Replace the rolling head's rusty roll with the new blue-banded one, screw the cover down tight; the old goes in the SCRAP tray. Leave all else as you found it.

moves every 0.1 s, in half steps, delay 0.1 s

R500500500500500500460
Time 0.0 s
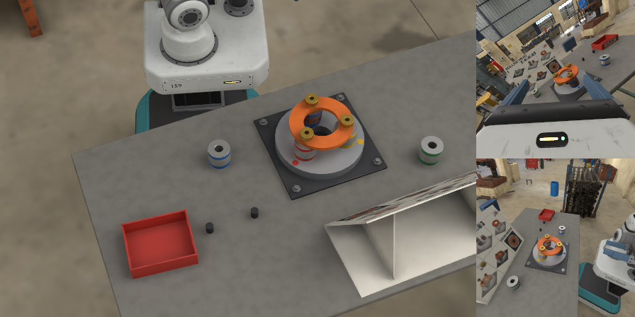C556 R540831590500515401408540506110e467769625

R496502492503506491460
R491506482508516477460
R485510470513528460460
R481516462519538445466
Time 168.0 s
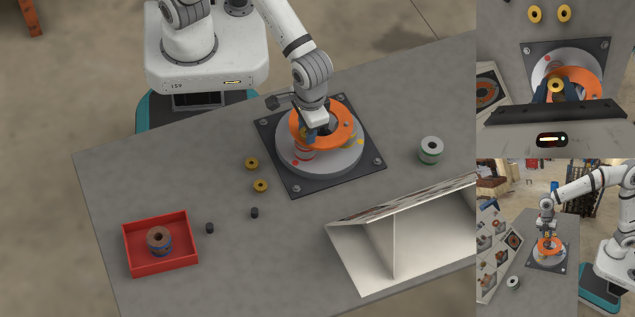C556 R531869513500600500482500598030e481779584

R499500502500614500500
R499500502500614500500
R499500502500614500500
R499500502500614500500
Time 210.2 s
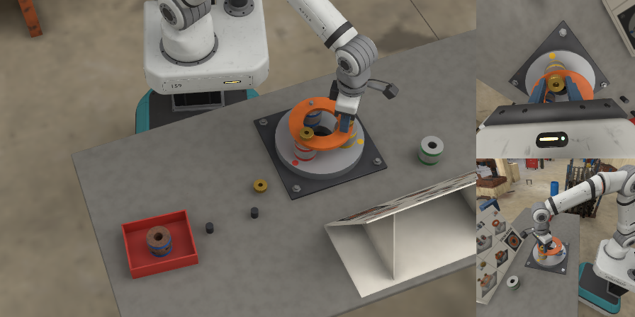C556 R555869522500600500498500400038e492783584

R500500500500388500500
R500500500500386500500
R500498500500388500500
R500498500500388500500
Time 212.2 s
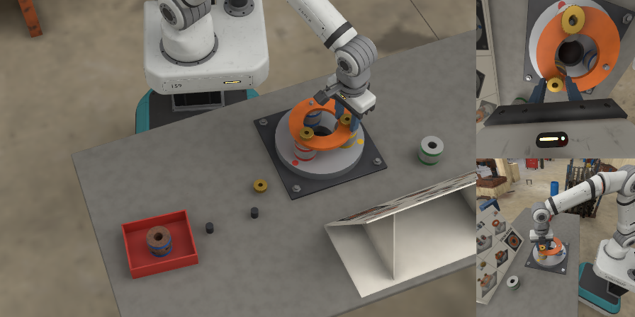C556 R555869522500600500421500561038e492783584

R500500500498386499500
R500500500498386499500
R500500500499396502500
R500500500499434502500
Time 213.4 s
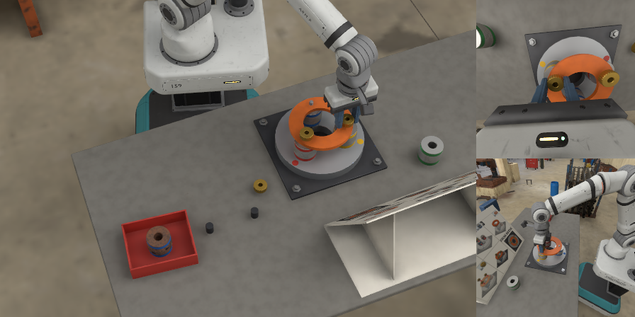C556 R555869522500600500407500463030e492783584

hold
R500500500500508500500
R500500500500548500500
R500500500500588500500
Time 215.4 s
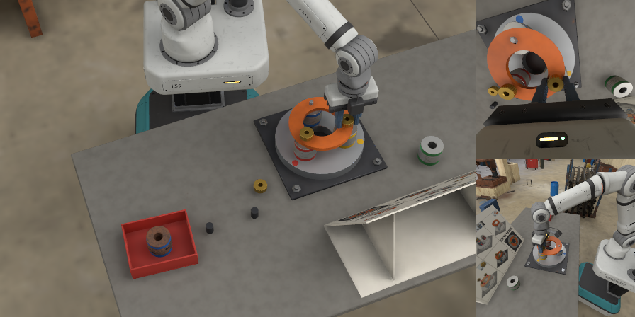C556 R555869522500600500600500504030e492783584

R501500504501612498500
R501500504501612498500
R501500503501612498500
R501500503501612498500
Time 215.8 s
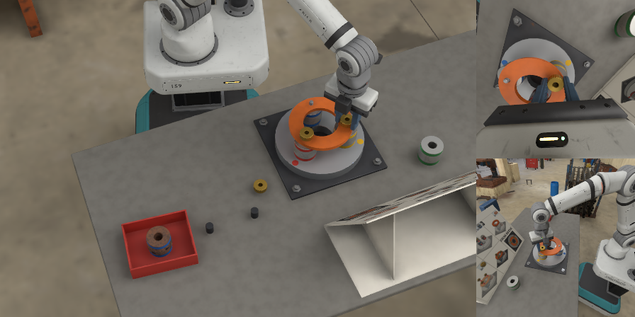C556 R555869522499600500570501429030e492783584

R501500503501612498500
R501500503499612497500
R501500503499614497500
R501500503498606499500
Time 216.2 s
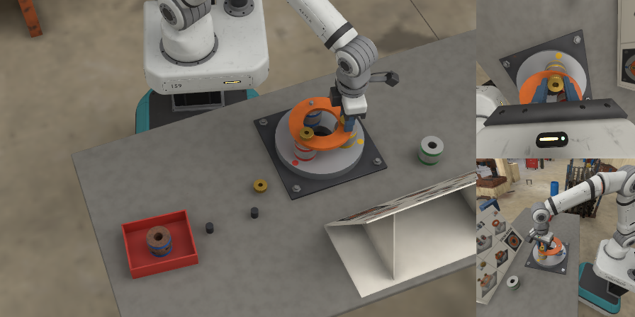C556 R555869522500600500484500401030e492783584

R501500503500566500500
R501500503500524500500
hold
hold
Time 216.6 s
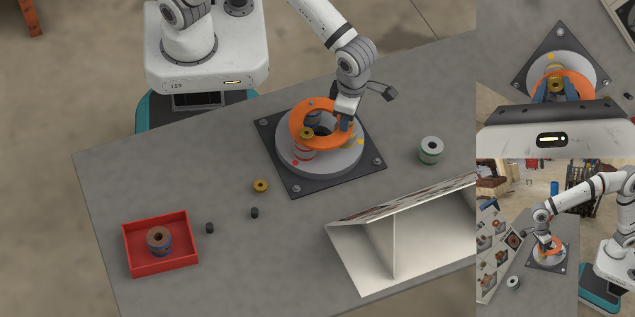C556 R555869522500600500465500406030e492783584

R502500501500498500514
R502500501500498500509
hold
hold
R499500502500492500500
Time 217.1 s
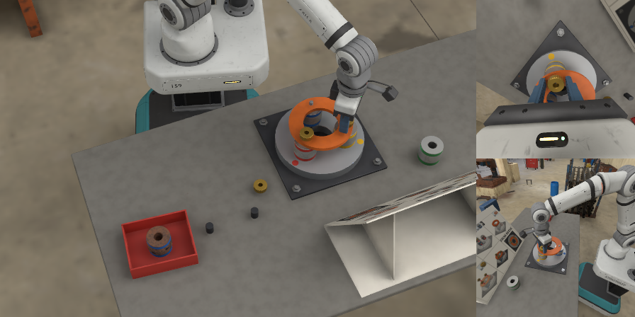C556 R555869522500600500465500406039e492783584

R499500502500454500500
R500498500500412500500
R500498500500392500500
R500500500500388500500
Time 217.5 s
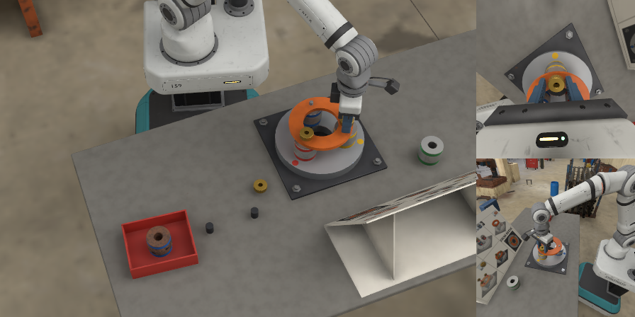C556 R555869522500600500508500400039e492783584

R500500500500388500500
R500500500500388500500
R500500500500388500500
R500500500500386500500
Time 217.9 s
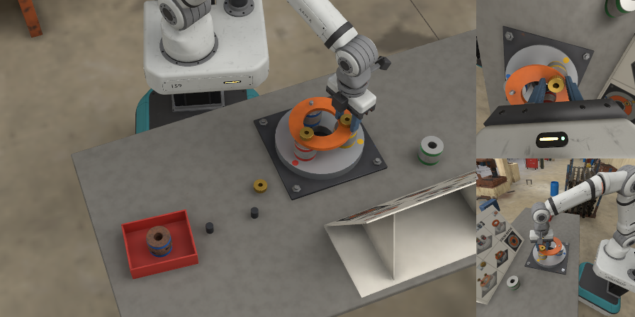C556 R555869522500600500579500439039e492783584

R500500500500386500500
R498500499499388502500
R498498499499388502500
R500498500500388500500
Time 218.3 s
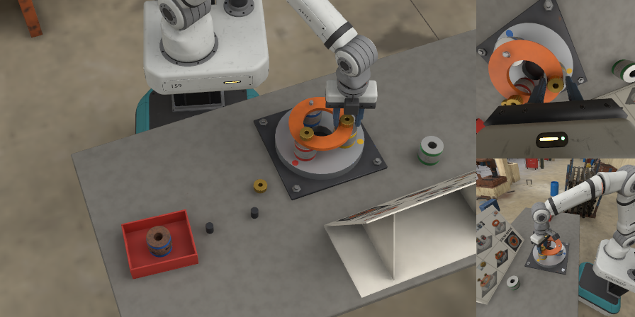C556 R555869522500600500596500529039e492783584

R500500500500388500500
R500500500500388500500
R500500500500388500500
R500500500499388502500
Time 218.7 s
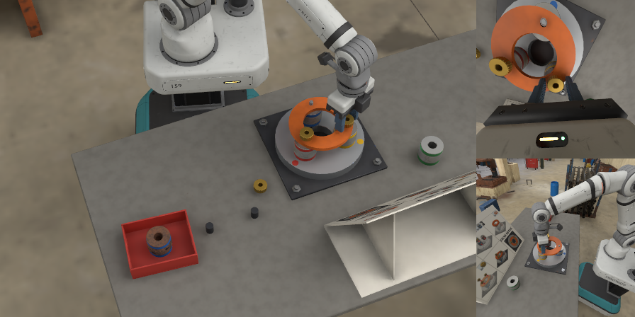C556 R555869522500600500552500585039e492783584

R499500502499388502500
R501500503500388500500
R500498500500388500500
R500498500500388500500
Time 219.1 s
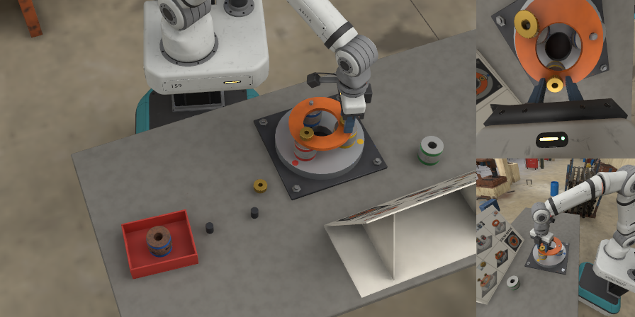C556 R555869522500600500472500596039e492783584

R500500500500386500500
R500500500500386500500
R500500500500388500500
R500500500498388499500
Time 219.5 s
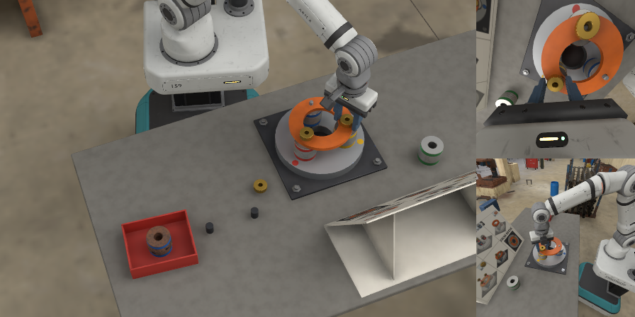C556 R555869522500600501406500533039e492783584

R500500500498388499500
R500498500499396502500
R500500500499434502500
R500500500500476500500
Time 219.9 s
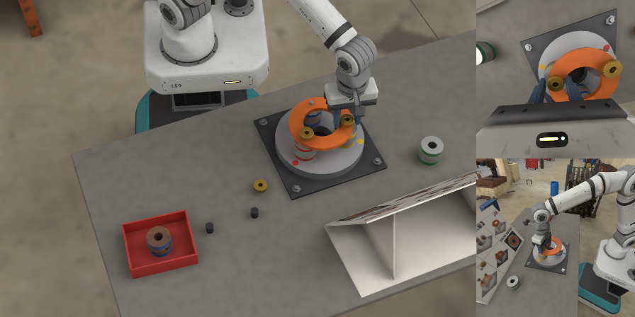C556 R555869522500600500405500468039e492783584

hold
hold
R500500500500500500461
hold
